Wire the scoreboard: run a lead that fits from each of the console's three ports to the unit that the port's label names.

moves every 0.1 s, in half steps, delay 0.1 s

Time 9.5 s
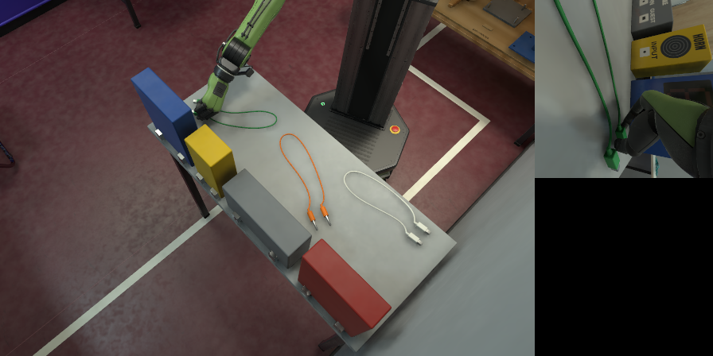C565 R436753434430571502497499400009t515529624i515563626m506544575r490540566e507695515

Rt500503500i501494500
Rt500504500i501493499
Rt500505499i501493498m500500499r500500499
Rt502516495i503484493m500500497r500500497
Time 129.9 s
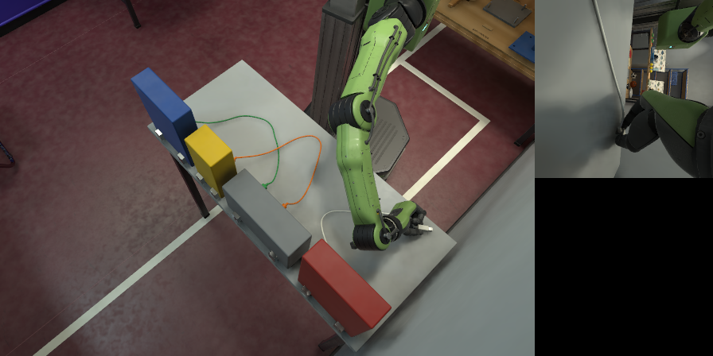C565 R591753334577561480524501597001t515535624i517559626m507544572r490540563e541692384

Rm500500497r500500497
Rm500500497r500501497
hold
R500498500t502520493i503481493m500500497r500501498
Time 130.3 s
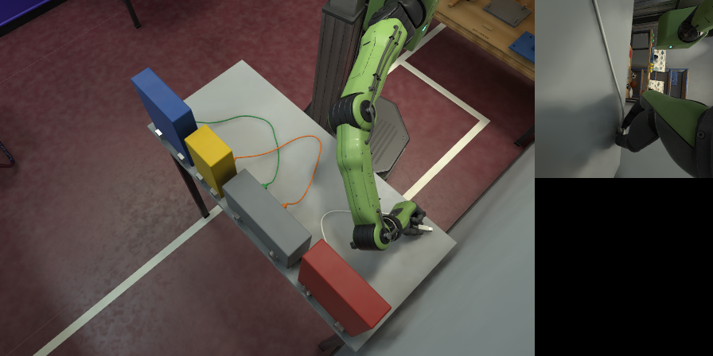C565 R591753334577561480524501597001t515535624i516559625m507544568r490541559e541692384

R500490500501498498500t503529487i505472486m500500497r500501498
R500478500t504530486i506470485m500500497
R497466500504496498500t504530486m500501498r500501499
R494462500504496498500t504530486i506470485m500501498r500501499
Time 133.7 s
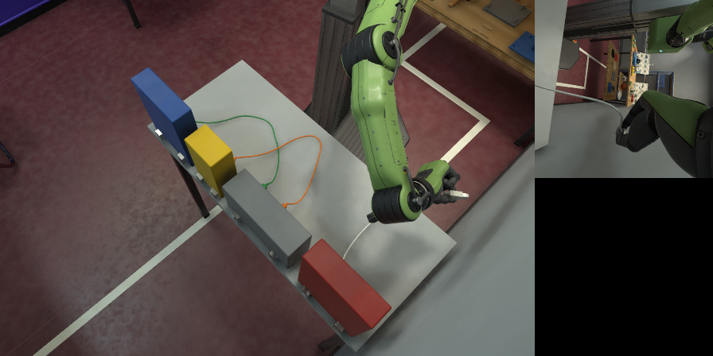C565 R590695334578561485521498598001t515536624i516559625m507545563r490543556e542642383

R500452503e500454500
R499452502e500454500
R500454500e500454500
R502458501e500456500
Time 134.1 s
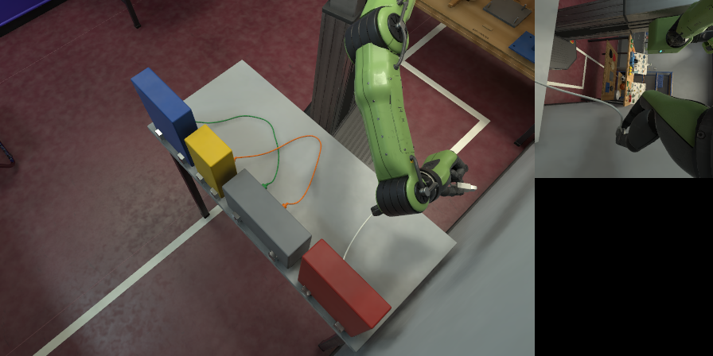C565 R589685334578561485521498598001t515536624i516559625m507545563r490543556e542632383

R500466503e500458500
R500476503e500470500
R500486500e500484500
hold
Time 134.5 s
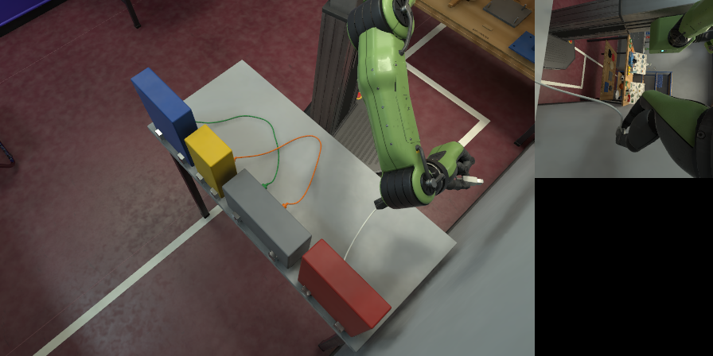C565 R590678334578561484521498598001t515536624i516559625m507545563r490543556e542623383

hold
hold
R502496501
hold
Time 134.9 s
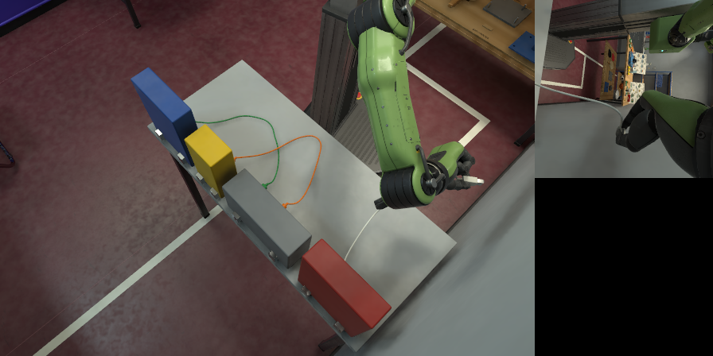C565 R590678334578561484521498598001t515536624i516559625m507545563r490543556e542623383

hold
R492530488495512496500
R484562476490526494500
R472586465485538493500
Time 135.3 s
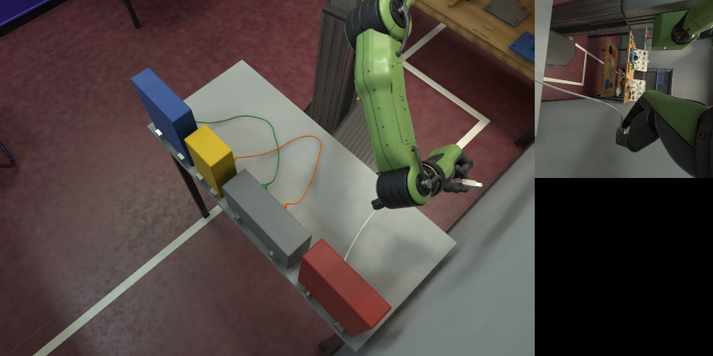C565 R589682332578559478527500596001t515536624i516559625m507545563r490543556e540624384

R465598457482546493500
R464604456481550494500
R468602457481552497500
R473600461482552500500
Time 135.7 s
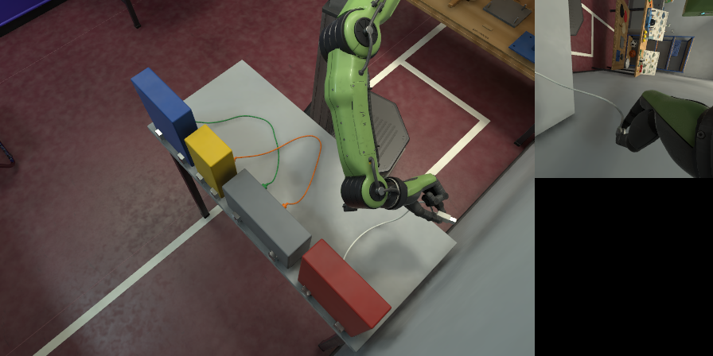C565 R580705321566550443561510579001t515536624i516559625m507545563r490543556e529641391

R477600465482552500500
R483594467482552503500
R489584470485552506500
R496572473486550507500
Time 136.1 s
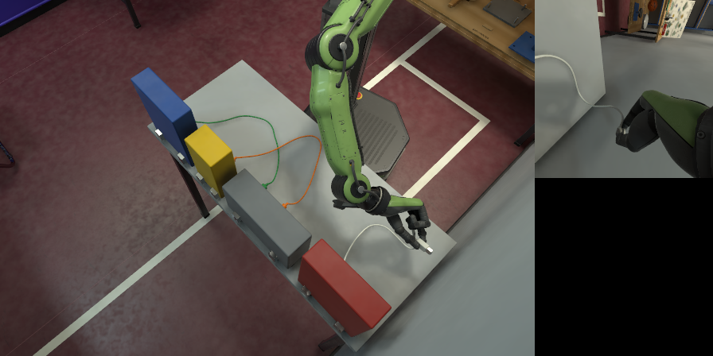C565 R576722314542542420583518553001t515536624i516559625m507545563r490543556e525652396

R502564476488548508500
R508548475489548509500
R512534473491546511500
R514522475492544512500
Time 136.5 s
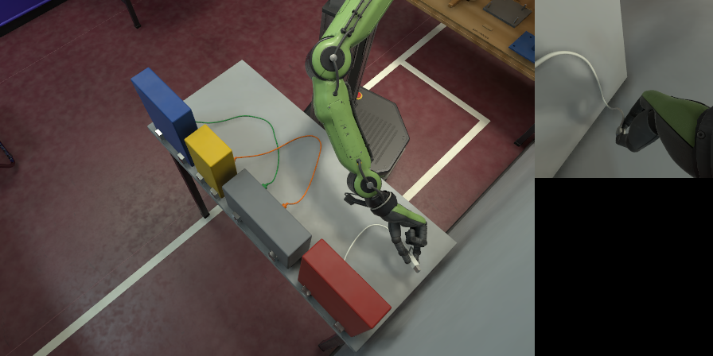C565 R575734308509537407594526520001t515536624i516559625m507545563r490543556e525666402

R512516479494544513500
R507506482497542516500
R503500484499542517500
R495494488500544521500
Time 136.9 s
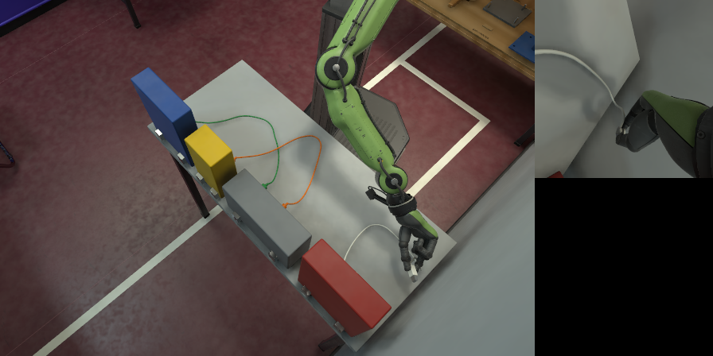C565 R575737304476533409592537489001t515536624i516559625m507545563r490543556e531676405

R484490491505544525500
R472490500509542526500
R462492507512542526500
R455494517518542528500
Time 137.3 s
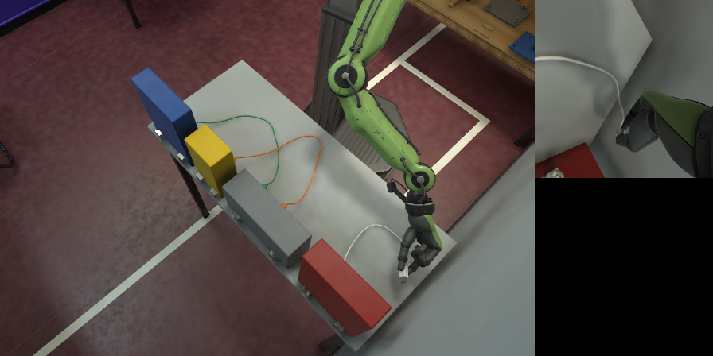C565 R570735304444529423577553464001t515536624i516559625m507545563r490543556e539682404

R448496524521540531500
R440506533524538531500
R434512538527536530500
R433514548532534530500
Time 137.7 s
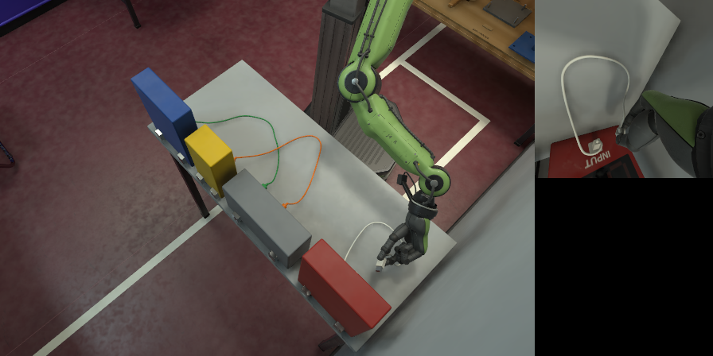C565 R557736310419524447551574456001t515536624i516559625m507545563r490543556e546685402

R435514555534532528500
R436518561535530527500
R432522565538530527500
R433520569539528525500
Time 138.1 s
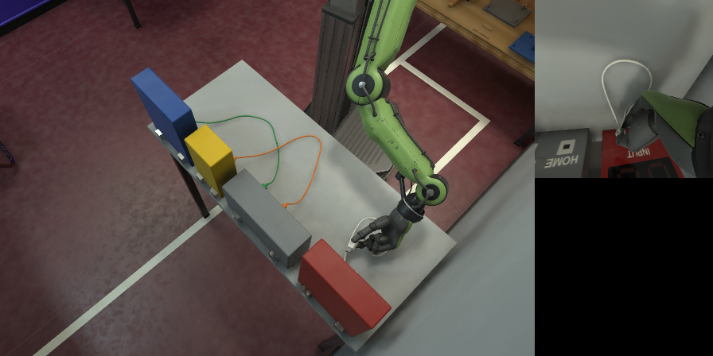C565 R543740323405515472524592468001t515536624i516559625m507545563r490543556e551687401

R439516572539526525500t505529486i506469484
R457510560531522519500t504531486i506470485
R472504542522516511500
R485500524512508508500
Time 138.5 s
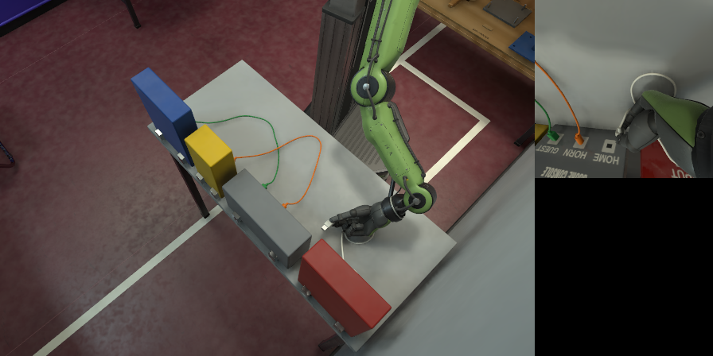C565 R532742337400505492505599490001t515536624i516559625m507545563r490543556e555688401

R492500512
R499500504502502501500
hold
hold
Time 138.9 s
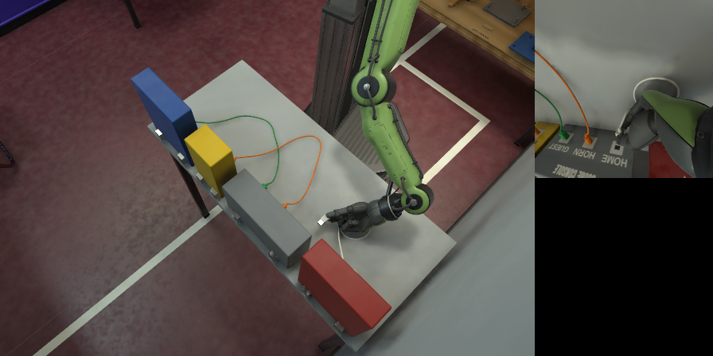C565 R530742339400503495503600494000t515536624i516559625m507545563r490543556e555688401

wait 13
R500500500
hold
hold
hold
hold
R500492500e500492500
R500478500e500478500
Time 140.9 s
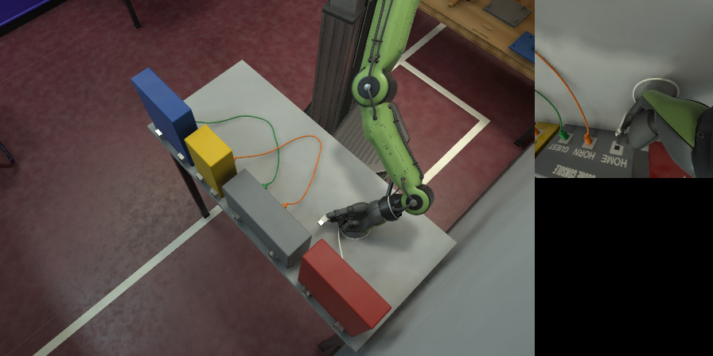C565 R530742339400503495503600494000t515536624i516559625m507545563r490543556e555688401

R500464500e500466500
R502462501e500462500
R500474503e502472501
Re502488501
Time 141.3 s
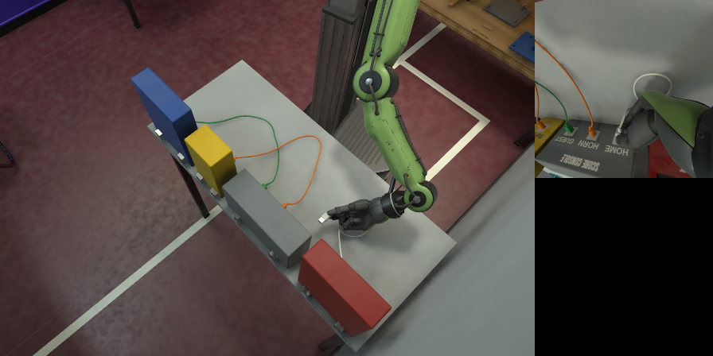C565 R530736339400502495503600494000t515536624i516559625m507545563r490543556e555682401

hold
hold
hold
R491508498498500499500
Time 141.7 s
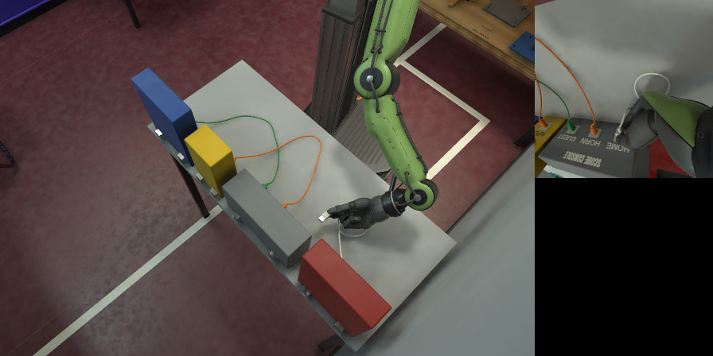C565 R530735339400503495503600494000t515536624i516559625m507545563r490543556e555681401

R481520497496498499500
R474528496494498498500
R468530494493500496500
R465528492494500495500
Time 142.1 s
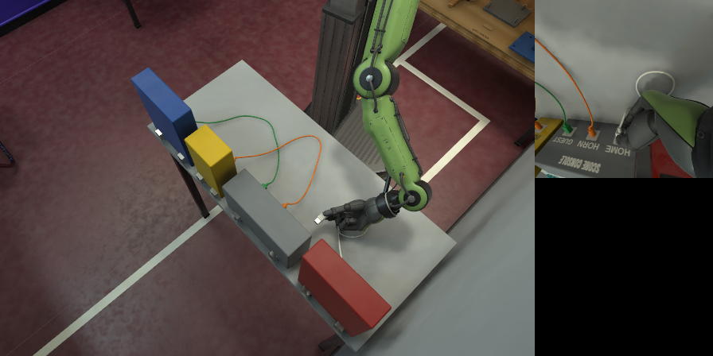C565 R527739339400503494504600491000t515536624i516559625m507545563r490543556e555681402

R467524490495498496500
R475516492497498497500
R482510493497500497500
R491504495
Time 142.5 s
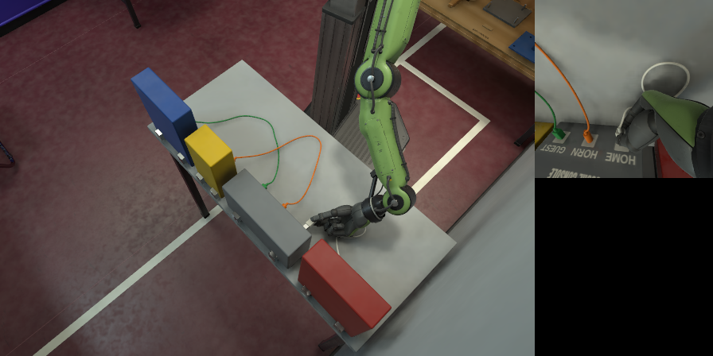C565 R519744337400506493507599488000t515536624i516559625m507545563r490543556e556680400

R497502497
hold
R500500500
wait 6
R499498502503498500500
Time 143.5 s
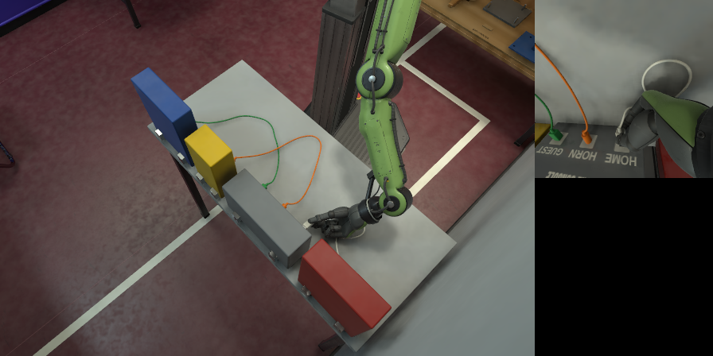C565 R518744336400507494507599487000t515536624i516559625m507545563r490543556e556680400

R499498502504498501500
R499500502507498501500
R499500502507496501500
R496500502507496501500
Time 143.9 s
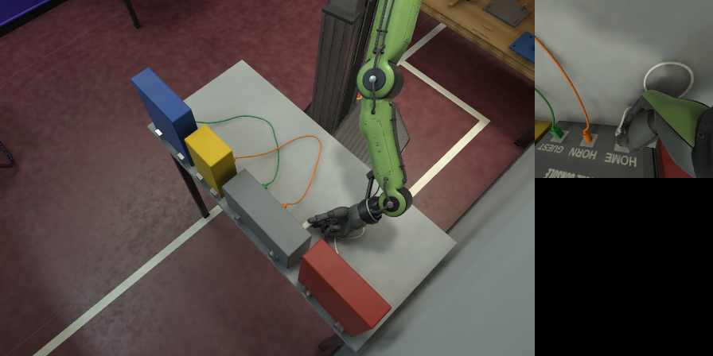C565 R518744336401506492507599491000t515536624i516559625m507545563r490543556e557680400

R496500502507496501500
hold
R498498499
hold
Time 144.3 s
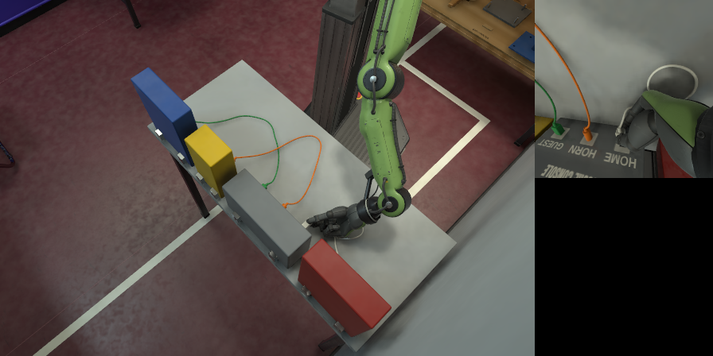C565 R517745336401506490507600495000t515536624i516559625m507545563r490543556e557680400

R497498497
R497500497
R495500496501498498500
R495500496
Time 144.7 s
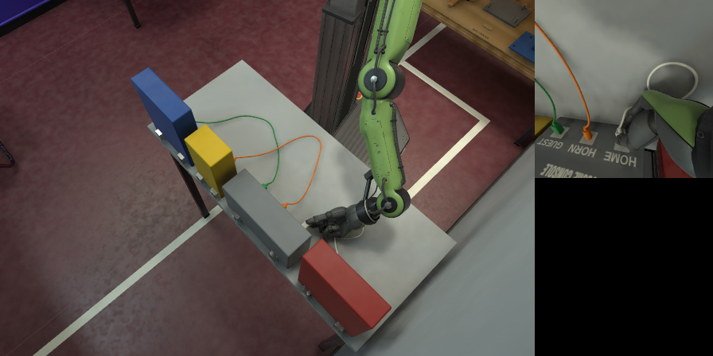C565 R517744336401506490507600495000t515536624i516559625m507545563r490543556e557680399

R495498496
R496498499
R496500499
R495500496498500499500
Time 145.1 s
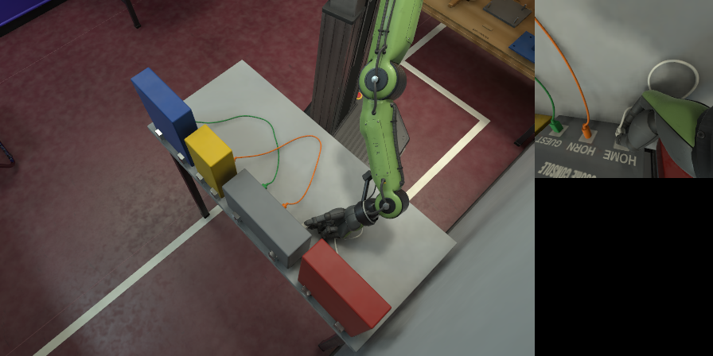C565 R516744335401507489507600496000t515536624i516559625m507545563r490543556e558679399

R495500496
R495500496
hold
hold
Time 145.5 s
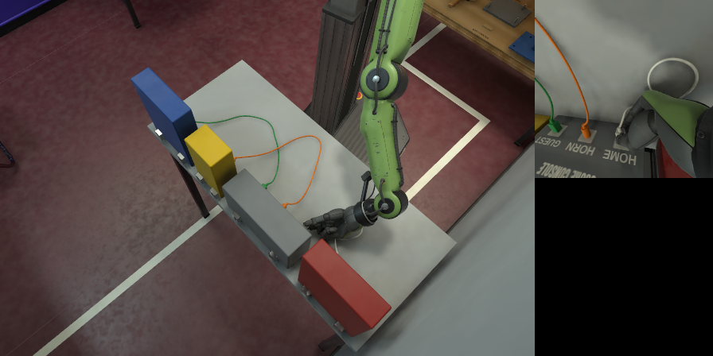C565 R515744335401507489508600495000t515536624i516559625m507545563r490543556e558679398

hold
R495500496501498498500
R492500494
R491500492500498497500
R491500492
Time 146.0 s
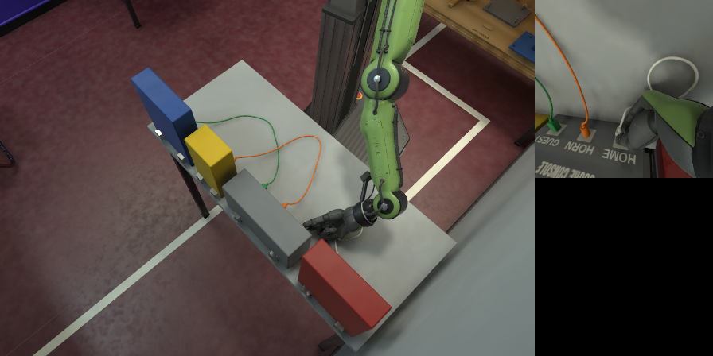C565 R515744334401508489509600496000t515536624i516559625m507545563r490543556e559678398

R488500492
R486500491498498499500
R485500490
R482500490498498499500
